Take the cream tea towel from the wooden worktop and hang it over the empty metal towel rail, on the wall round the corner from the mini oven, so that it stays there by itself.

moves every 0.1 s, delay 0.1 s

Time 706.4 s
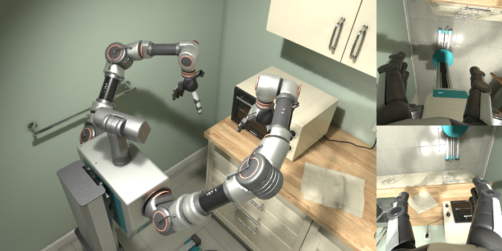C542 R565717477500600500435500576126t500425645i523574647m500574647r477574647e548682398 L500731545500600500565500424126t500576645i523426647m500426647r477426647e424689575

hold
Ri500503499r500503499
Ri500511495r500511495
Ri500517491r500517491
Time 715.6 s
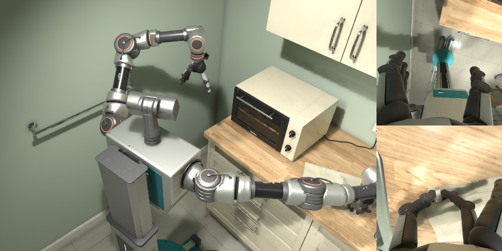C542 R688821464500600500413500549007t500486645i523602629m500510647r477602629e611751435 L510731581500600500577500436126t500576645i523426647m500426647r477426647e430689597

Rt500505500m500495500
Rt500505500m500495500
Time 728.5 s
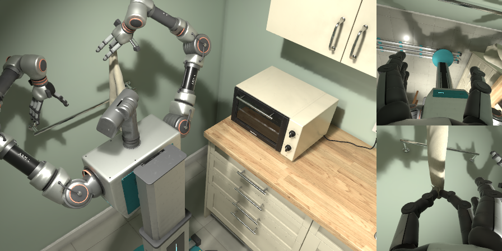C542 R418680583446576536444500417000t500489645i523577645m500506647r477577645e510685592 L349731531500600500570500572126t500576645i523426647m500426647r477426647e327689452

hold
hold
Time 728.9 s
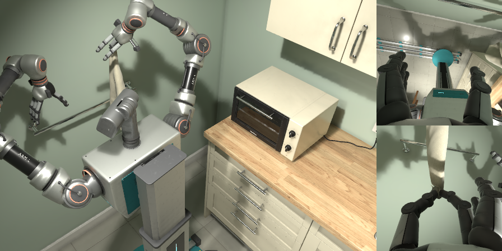C542 R418680583446576536444500417000t500489645i523577645m500506647r477577645e510685592 L349731531500600500570500572126t500576645i523426647m500426647r477426647e327689452

R496491504502501502500
R492481508503502505500
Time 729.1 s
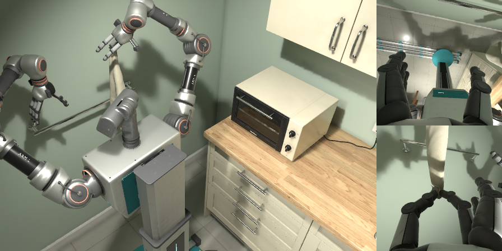C542 R417679583446575537444500417000t500489645i523577645m500506647r477577645e509684591 L350731531500600500570500572126t500576645i523426647m500426647r477426647e327689452

R488473511505502507500
R485467513506502508500
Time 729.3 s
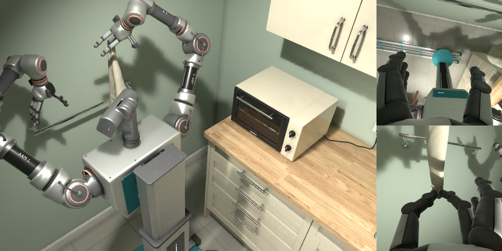C542 R416675585443573539443500418000t500489645i523577645m500506647r477577645e509683591 L350731531500600500570500572126t500576645i523426647m500426647r477426647e327689452

R482461516507503510500
R479459520509504511500e483491495
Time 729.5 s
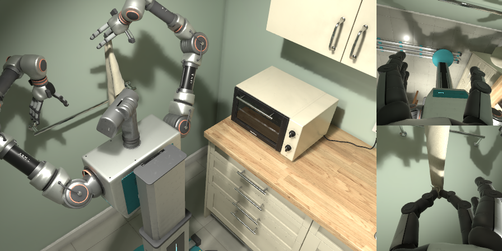C542 R412667589440567543441500419000t500489645i523577645m500506647r477577645e507681589 L350731531500600500570500572126t500576645i523426647m500426647r477426647e327689452

R476462524509505512500e482494497
R472468527509504512500
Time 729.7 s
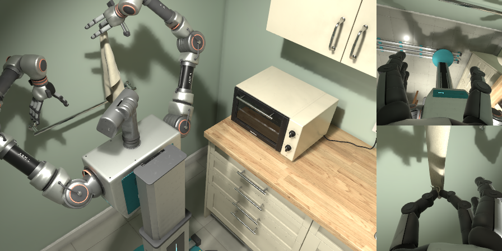C542 R406656595435557551438500421000t500489645i523577645m500506647r477577645e501678588 L350731531500600500570500572126t500576645i523426647m500426647r477426647e327689452

R470476529508502510500
R470483530506501508500
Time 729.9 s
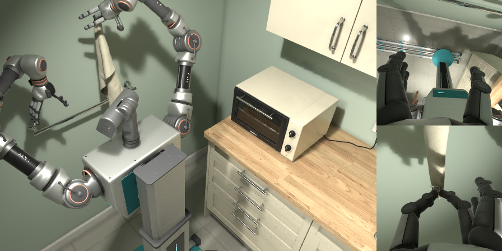C542 R399650601433549555437500423000t500489645i523577645m500506647r477577645e497678587 L349731531500600500570500572126t500576645i523426647m500426647r477426647e327689452

R469491532505500506500
R467497533505500506500
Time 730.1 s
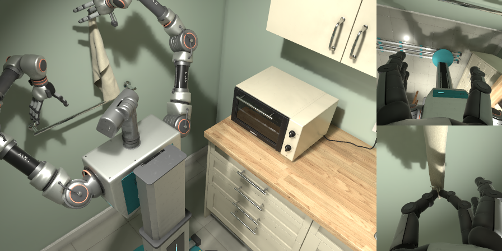C542 R393647608431545557437500423000t500489645i523577645m500506647r477577645e492678588 L350731531500600500570500572126t500576645i523426647m500426647r477426647e327689452

R466500534505500506500
R468503532505500505500
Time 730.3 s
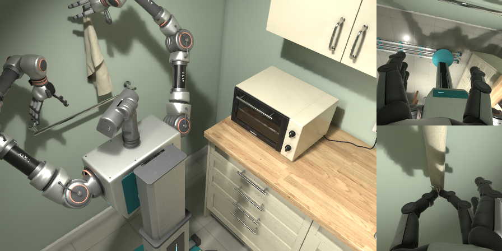C542 R385647616429540558437500423000t500489645i523577645m500506647r477577645e488679590 L349731531500600500570500572126t500576645i523426647m500426647r477426647e327689452

R473516526
R481530520502499502500e500513514
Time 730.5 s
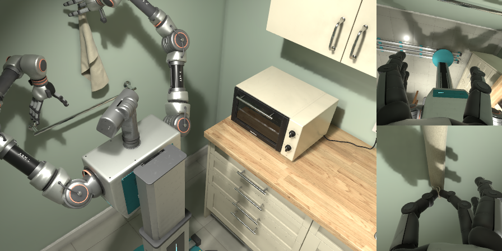C542 R379650622429538559436500423000t500489645i523577645m500506647r477577645e484681592 L349731531500600500570500572126t500576645i523426647m500426647r477426647e327689452

R490540511500499500500e510515516
R498546504498498498500e513517517
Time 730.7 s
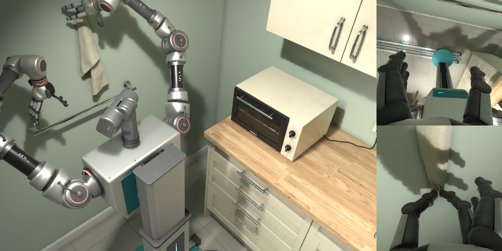C542 R376659625428537559437501422000t500489645i523577645m500506647r477577645e486685596 L349731531500600500570500572126t500576645i523426647m500426647r477426647e327689452

R501548501498498497500e514517516
R500549500497499497500e513517514
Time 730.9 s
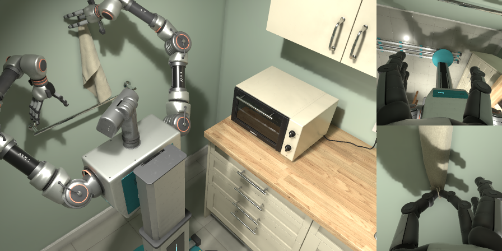C542 R377669625428540557438501422000t500489645i523577645m500506647r477577645e490688599 L350731531500600500570500572126t500576645i523426647m500426647r477426647e327689452

R499548500497499497500e511517513
R500548500497498496500e509517512
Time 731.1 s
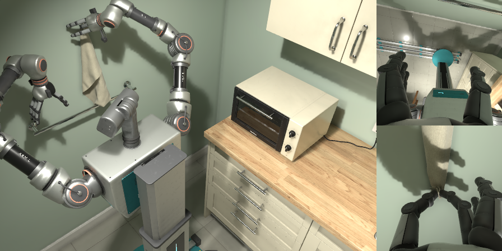C542 R377680625429542556438500421000t500489645i523577645m500506647r477577645e492692602 L350731531500600500570500572126t500576645i523426647m500426647r477426647e327689452

R500548500497498496500e509517511
R500549500497498497500e507516511
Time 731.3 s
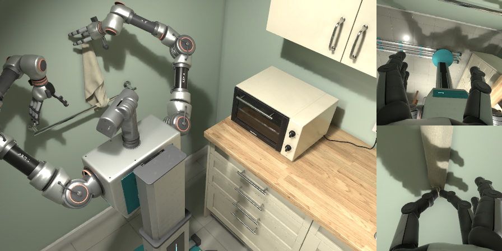C542 R376691625429545554440500420000t500489645i523577645m500506647r477577645e494696604 L349731531500600500570500572126t500576645i523426647m500426647r477426647e327689452

R500548500497498497500
R500547500497499496500
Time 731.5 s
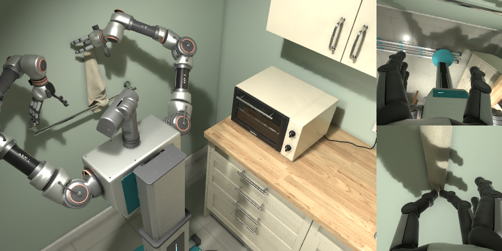C542 R377701625429547552441500420000t500489645i523577645m500506647r477577645e496699607 L350730531500600500570500572126t500576645i523426647m500426647r477426647e327689452

R500544501498499496500
R500540500498499497500
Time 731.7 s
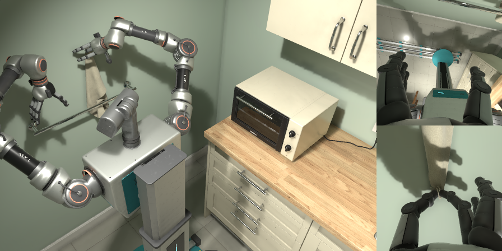C542 R377711625430550551441500419000t500489645i523577645m500506647r477577645e497703609 L349731531500600500570500572126t500576645i523426647m500426647r477426647e327689452

R500532500498499498500e503509504
R500523500498499498500
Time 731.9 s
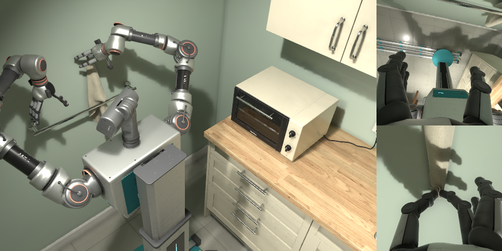C542 R377719625431552550441500419000t500489645i523577645m500506647r477577645e497705610 L349731531500600500570500572126t500576645i523426647m500426647r477426647e327689452

R500512500
hold
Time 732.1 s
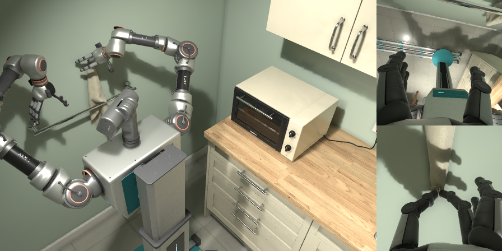C542 R377722625431553549442500419000t500489645i523577645m500506647r477577645e497706610 L350731531500600500570500572126t500576645i523426647m500426647r477426647e327689452

hold
hold
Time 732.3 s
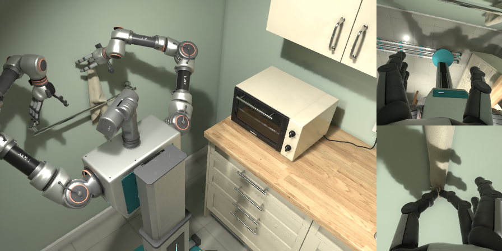C542 R377722625431553549442500419000t500489645i523577645m500506647r477577645e497706610 L349731531500600500570500572126t500576645i523426647m500426647r477426647e327689452

hold
hold
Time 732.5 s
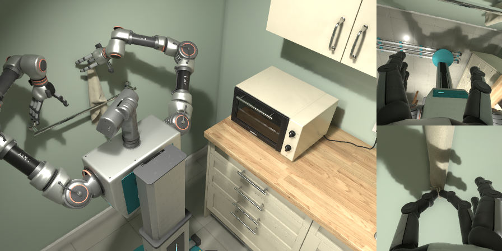C542 R377722625431553549442500419000t500489645i523577645m500506647r477577645e497706610 L349731531500600500570500572126t500576645i523426647m500426647r477426647e327689452

hold
hold
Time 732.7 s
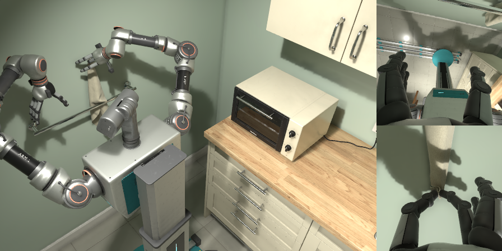C542 R377722625431553549442500419000t500489645i523577645m500506647r477577645e497706610 L350731531500600500570500572126t500576645i523426647m500426647r477426647e327689452

hold
hold
